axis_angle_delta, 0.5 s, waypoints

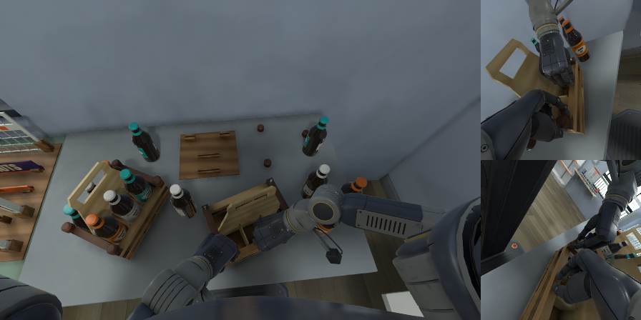R 218 -94 87, 12 5 -99, -32 95 1, 0, tips 16 36 124, 16 59 126, 6 44 74, -9 40 66, -21 39 59. L 180 25 109, 0 0 -100, -75 66 0, 5, tips -1 -33 125, 30 -60 125, 6 -44 72, -10 -41 64, -22 -41 58. Base. Head -6 60. Camera 95 -7 773, 50 -5 -87, -10 -99 0

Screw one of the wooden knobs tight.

right position: 0.1 -0.2 -0.7; rotation: -0.89 0.05 0.45 0.3; gripper: 0.0; thumb: -0.3 0.1 0.0; index: 0.0 0.0 0.1; middle: 0.0 0.0 0.0; ring: 0.0 0.0 0.0; little: 0.0 0.0 0.0
left position: 0.1 -0.1 0.0; rotation: -0.59 0.35 -0.73 0.1; gripper: 1.8; thumb: 1.7 0.8 0.0; index: -1.5 -0.9 0.0; middle: 0.0 0.0 0.0; ring: 0.0 0.0 0.0; little: 0.0 0.0 0.0
base: 0.0 0.0 0.0
head: -0.1 0.0
